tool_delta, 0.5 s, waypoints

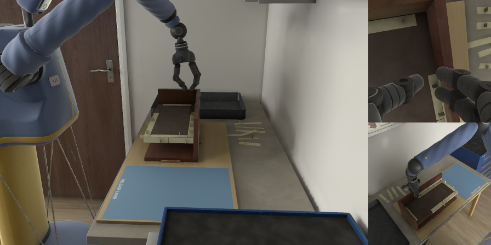R 20 401 1612, 18 98 -5, 94 -18 -29, 16, tips 0 -20 177, 15 18 178, -15 19 178. Base. Camera 649, 0 34 94, 100 0 0

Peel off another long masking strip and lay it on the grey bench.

R553446556502503487499t500501500i500500500m500499500 B500500500
